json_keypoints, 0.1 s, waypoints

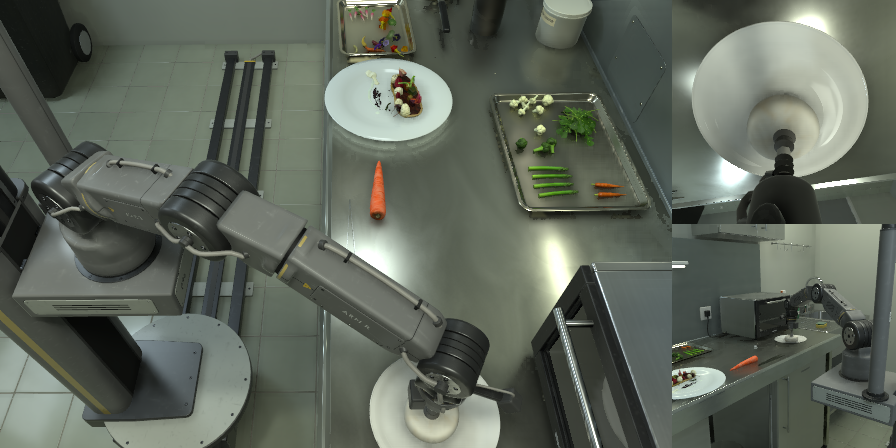R 617 -318 937, 0 0 -100, 0 -100 0, 0. Base. Camera 481 -581 1745, -1 61 -79, 100 0 -1
{"arm": {"points": [617.1, -318.5, 1056.7, 617.3, -308.3, 936.7, 617.3, -328.3, 936.7]}, "base": [0.0, 0.0, 0.000]}

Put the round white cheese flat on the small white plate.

{"arm": {"points": [617.3, -318.3, 1054.7, 617.3, -288.3, 934.7, 617.3, -348.3, 934.7]}, "base": [0.0, -0.2, 0.000]}
